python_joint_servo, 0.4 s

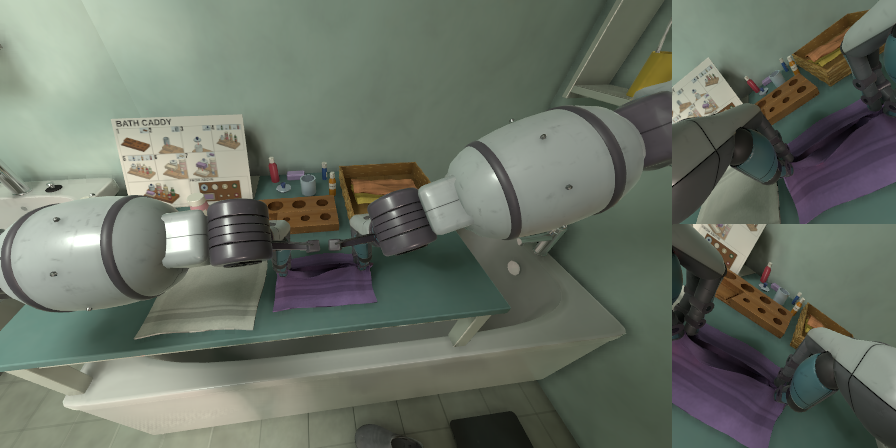R joints -35 136 52 134 45 -66 103, 617 -108 74, 2 0 -100, 100 1 2, 1, tips 22 43 154, 31 63 155, 5 64 154. L joints 108 47 -86 133 41 -90 86, 612 81 76, 2 1 -100, -100 -1 -2, 0, tips 22 -46 154, 30 -64 155, 6 -62 154. Torso joints 369. Base. Head -6 41. Camera 239 -8 526, 75 -7 -66, -10 -100 0
right.servo_j([-0.619, 2.381, 0.916, 2.337, 0.788, -1.160, 1.802])
right.gripper.move(0.001)
right.move_thumb(0.022, 0.043, 0.154)
right.move_index(0.031, 0.063, 0.155)
right.move_middle(0.005, 0.064, 0.154)
left.servo_j([1.886, 0.821, -1.508, 2.330, 0.714, -1.565, 1.503])
left.gripper.move(0.000)
left.move_thumb(0.022, -0.046, 0.154)
left.move_index(0.030, -0.064, 0.155)
left.move_middle(0.006, -0.062, 0.154)
torso.move(0.369)
base.move(0.000, 0.000, 0.000)
head.move(-0.099, 0.722)

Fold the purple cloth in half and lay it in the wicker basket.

right.servo_j([-0.614, 2.379, 0.916, 2.339, 0.795, -1.160, 1.798])
right.gripper.move(0.000)
right.move_thumb(0.026, 0.080, 0.138)
right.move_index(0.029, 0.038, 0.143)
right.move_middle(0.007, 0.054, 0.148)
left.servo_j([1.889, 0.821, -1.505, 2.330, 0.719, -1.568, 1.501])
left.move_thumb(0.026, -0.084, 0.137)
left.move_index(0.028, -0.040, 0.144)
left.move_middle(0.007, -0.052, 0.148)
